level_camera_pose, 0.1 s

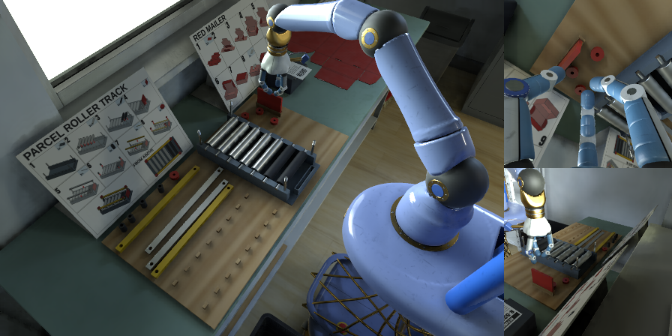R 73 754 909, -2 100 1, -38 0 -93, 26, tips 0 -40 148, 10 5 146, -10 6 147. Base. Camera 900, 0 79 61, 100 0 0
R518688477498600501462500407026t500500500i500500500m500500500 B500500500

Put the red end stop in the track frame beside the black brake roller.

R515692486501600500446501416027m501500500
